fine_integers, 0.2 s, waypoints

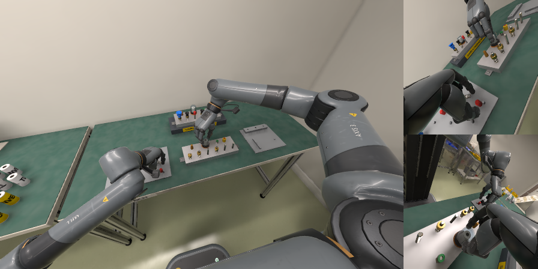R 550 -137 69, -3 2 -100, -44 90 3, 17, tips 16 23 123, 25 69 126, 6 44 74, -13 40 67. L 466 84 43, 3 -2 -100, -93 38 -4, 17, tips 17 -23 124, 26 -70 125, 6 -43 75, -13 -40 66. Base. Head -14 45. Camera 130 -19 533, 69 -17 -71, -24 -97 0
55040,-13655,6891,7118,-30365,-363,1723,1578,2250,12349,2548,6877,12558,560,4371,7442,-1309,4010,6682,46620,8387,4253,-17451,25936,-555,1740,1715,-2285,12372,2562,-7008,12491,560,-4341,7529,-1310,-4015,6640,0,0,0,-2386,7839

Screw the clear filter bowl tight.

55210,-13976,6875,-165,-31362,-498,64,1778,3250,12149,2448,5677,12158,560,4371,7242,-1309,4010,6382,46585,8356,4227,-17447,25931,-548,1711,1707,-2311,12370,2557,-6959,12409,560,-4344,7558,-1309,-4012,6604,8,0,4,-2381,7839
